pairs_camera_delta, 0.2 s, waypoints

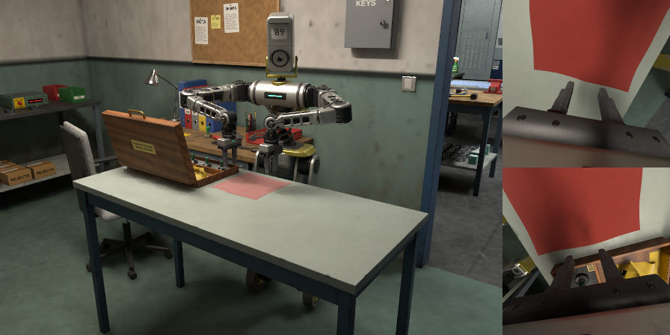R -98 -23 2044, 1 95 30, -67 23 -70, 45. L 86 10 1899, 1 95 30, 62 -24 74, 44. Base. Camera 680, -1 -95 -30

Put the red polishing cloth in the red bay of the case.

R: position x=+6 y=+3 z=+0 rotation rx=-0.1 ry=-3.8 rz=-1.2 grip=+3 | L: position x=+0 y=+0 z=+0 grip=+10 | base forward=+0 left=+0 turn_left=+0.0
